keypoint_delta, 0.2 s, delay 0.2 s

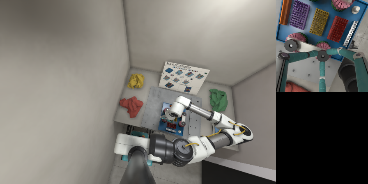R 247 994 181, 0 100 1, -44 0 -90, 25, tips 0 -18 199, 19 8 199, -15 10 199. Base. Camera 1907, 0 92 40, 100 0 0

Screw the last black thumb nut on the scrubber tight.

R502499498504500504498500495t500497500i503502500m497502500 B500500500
